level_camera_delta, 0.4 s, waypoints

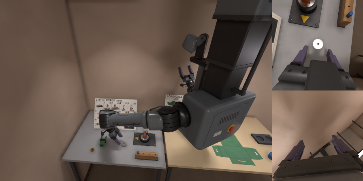R 422 417 1127, -27 -73 63, -92 0 -40, 94. L -131 950 808, 50 87 -4, -9 0 -100, 68. Base. Camera 1017, 0 50 87, 100 -1 0

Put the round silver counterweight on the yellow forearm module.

R500500500 L529547497500501500500 B500500500
